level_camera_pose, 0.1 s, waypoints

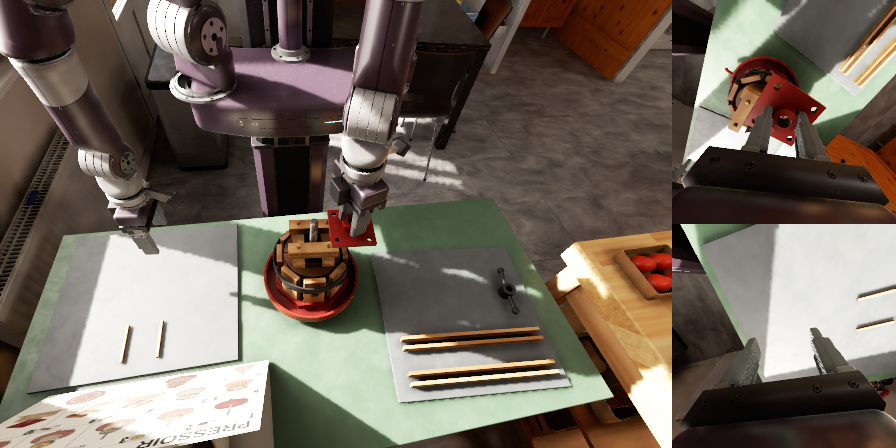R -353 630 421, 0 100 0, 10 0 -100, 70. L 71 472 367, 1 100 -1, 48 -2 -88, 33. Base. Camera 760, 7 80 60, 100 -9 0
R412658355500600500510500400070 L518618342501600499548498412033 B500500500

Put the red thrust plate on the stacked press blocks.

R412658355499600500511500401070 L512615344500600500553501415023 B500499501
